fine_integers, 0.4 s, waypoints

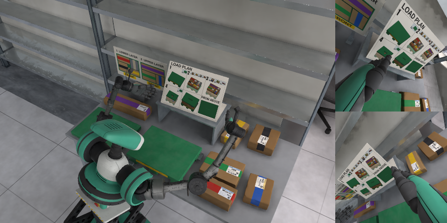R 626 -282 458, -10 96 -26, 86 -5 -51, 29, tips 56 104 74, 27 141 100, 5 153 102, -17 145 97, -40 122 87. L 564 157 394, 14 -95 -28, -82 -27 51, 29, tips 56 -104 74, 27 -141 100, 5 -153 102, -17 -145 97, -40 -122 85. Base. Camera -368 -934 1643, 50 51 -70, 70 -72 -3
62599,-28237,45836,-15947,-9992,-6397,2853,5570,10356,7435,2681,14095,10024,475,15324,10192,-1726,14456,9734,-3980,12175,8686,56447,15748,39395,17512,-8069,7951,2864,5573,-10354,7432,2679,-14110,10007,477,-15326,10189,-1731,-14478,9730,-3989,-12227,8492,0,0,0

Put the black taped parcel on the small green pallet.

62605,-28205,45839,-15937,-10019,-6394,2879,5622,10353,7455,2714,14338,9701,478,15324,10194,-1723,14458,9731,-4009,12431,8327,56448,15741,39388,17538,-8124,7929,2881,5628,-10350,7453,2714,-14339,9701,484,-15324,10194,-1725,-14486,9720,-3998,-12227,8488,148,-1447,46
